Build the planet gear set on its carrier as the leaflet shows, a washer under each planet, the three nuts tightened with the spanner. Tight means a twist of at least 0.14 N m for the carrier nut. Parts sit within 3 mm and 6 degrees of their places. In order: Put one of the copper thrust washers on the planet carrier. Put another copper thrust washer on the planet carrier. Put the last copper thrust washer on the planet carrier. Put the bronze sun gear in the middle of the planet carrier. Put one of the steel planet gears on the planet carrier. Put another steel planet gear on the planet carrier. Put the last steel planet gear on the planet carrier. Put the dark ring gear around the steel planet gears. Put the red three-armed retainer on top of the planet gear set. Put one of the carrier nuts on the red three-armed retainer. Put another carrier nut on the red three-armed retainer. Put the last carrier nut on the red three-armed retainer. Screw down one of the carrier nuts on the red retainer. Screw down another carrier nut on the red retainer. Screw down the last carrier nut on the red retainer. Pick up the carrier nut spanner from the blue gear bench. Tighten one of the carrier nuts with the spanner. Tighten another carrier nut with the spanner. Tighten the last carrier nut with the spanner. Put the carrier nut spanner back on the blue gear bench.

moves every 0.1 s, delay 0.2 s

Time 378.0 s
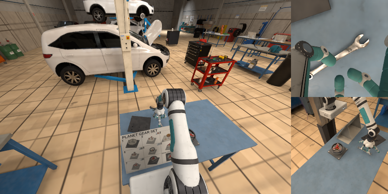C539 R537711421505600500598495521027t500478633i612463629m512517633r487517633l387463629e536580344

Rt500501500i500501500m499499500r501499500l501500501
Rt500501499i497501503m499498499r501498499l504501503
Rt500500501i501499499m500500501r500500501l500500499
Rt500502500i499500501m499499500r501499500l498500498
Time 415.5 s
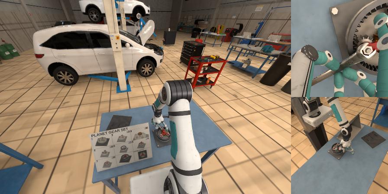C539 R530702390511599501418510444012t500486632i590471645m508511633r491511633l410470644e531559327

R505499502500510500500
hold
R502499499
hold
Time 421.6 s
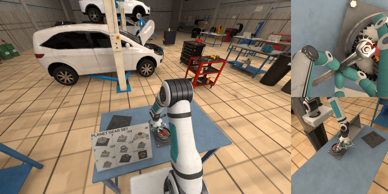C539 R526702384513598512460516410011t500486632i589471645m508511633r492511632l411471645e528554322

R503499502500507501500
R504499504500512500500
R503500503500508500500
R502499500500503500500
hold
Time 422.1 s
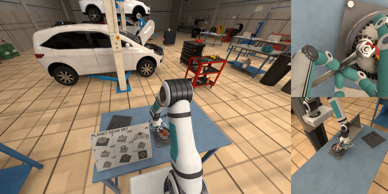C539 R526702385514598510451516414011t500486632i589471645m508511633r492511632l411471645e528555323

R502499499
R502499499501499500500
R501499496501494500500
R500499494500490500500
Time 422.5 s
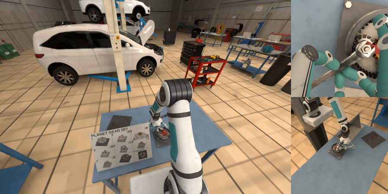C539 R527702385514598510449516415011t500486632i589471645m508511633r492511632l411471645e528555323

R500499495500492500500
hold
hold
hold
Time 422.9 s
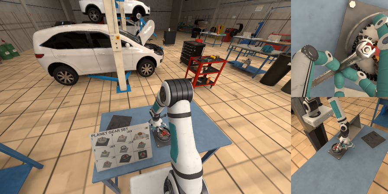C539 R526702384513598512458517411011t500486632i589471645m508511633r492511632l411471645e528554322

hold
R501499498
R500499498
R498499499
R497499500
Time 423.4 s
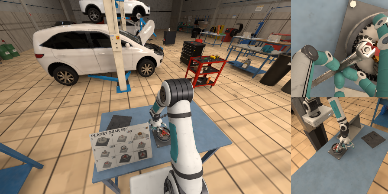C539 R526702384513598512459517411011t500486632i589471645m508511633r492511632l411471645e528554322

R496499501
Rm500496499r500496498
hold
hold
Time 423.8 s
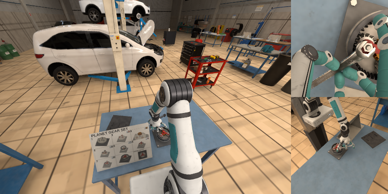C539 R524702384513598512458517411011t500486632i589471645m508511633r492511632l411471645e527555322

R496498500
R492495501
R495487500
R500481499500501500500
